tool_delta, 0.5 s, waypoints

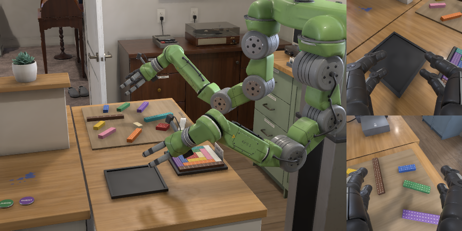R -204 605 1956, -82 58 6, 8 0 100, 126, tips 18 -73 147, 18 73 147, -18 73 147, -18 -73 147. L -51 630 1296, -64 59 49, 61 0 80, 66, tips 18 43 147, 18 -39 147, -18 -39 147, -18 39 147. Base. Camera 1641, 0 36 93, 100 0 0

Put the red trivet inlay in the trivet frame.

R500500500501500500500t500499500i500501500m500501500r500499500 L553625585460499529485t500492499i500506499m500506499r500494499 B499500500
